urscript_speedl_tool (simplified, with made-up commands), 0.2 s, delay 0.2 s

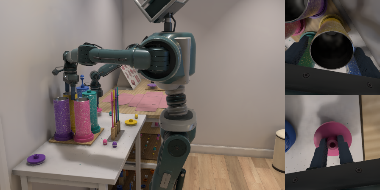R -303 532 1716, -1 100 -1, 19 1 98, 21. L -391 379 1438, -6 100 -4, -50 0 86, 92. Base. Camera 587, 0 25 97, 100 0 0

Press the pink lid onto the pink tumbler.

right: speedl(in_tool([-0.065, -0.080, -0.217, 0.01, -0.02, -0.01]), a=5)
right: rq_move(232)
left: speedl(in_tool([0.081, -0.124, -0.087, 0.00, -0.05, 0.18]), a=5)
left: rq_move(137)
set_base([0.000, 0.000, 0.00])
